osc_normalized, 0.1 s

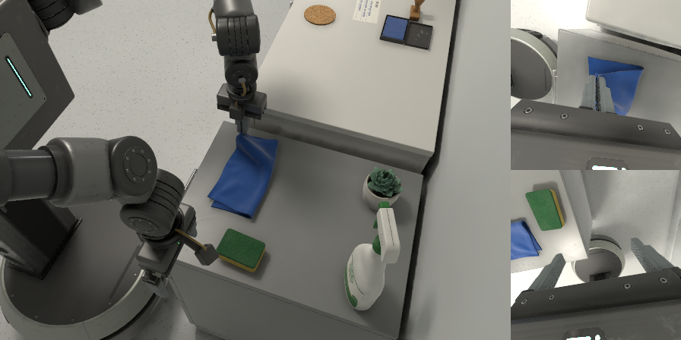R 510 -96 179, 0 0 -100, 0 -100 0, 110. L 476 323 63, 0 0 -100, 100 1 0, 4. Camera 740 -319 886, -19 53 -83, 94 34 0

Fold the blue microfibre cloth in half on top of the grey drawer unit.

[0.000, 0.000, 0.000, 0.000, 0.000, 0.000, -1.00, -0.012, 0.013, -0.069, 0.000, 0.000, 0.000, 0.91]
